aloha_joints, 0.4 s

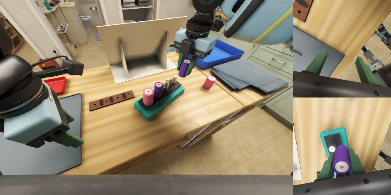R joints 136 30 -84 89 101 -103 -70, 542 -146 157, 1 0 -100, -75 -66 0, 31. L joints 152 51 -89 140 -60 91 41, 306 184 146, 0 0 -100, -75 -66 0, 66. Torso joints 327. Base. Head 0 51. Camera 216 0 382, 63 0 -77, 0 -100 0
[2.649, 0.886, -1.552, 2.452, -1.044, 1.584, 0.724, 0.60, 2.366, 0.525, -1.464, 1.561, 1.765, -1.791, -1.227, 0.29, 0.327, 0.000, 0.000, 0.000, 0.000, 0.885]

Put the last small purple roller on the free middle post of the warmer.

[2.648, 0.886, -1.553, 2.452, -1.045, 1.583, 0.724, 0.60, 2.368, 0.396, -1.461, 1.537, 1.778, -1.770, -1.122, 0.23, 0.327, 0.000, 0.000, 0.000, 0.000, 0.884]
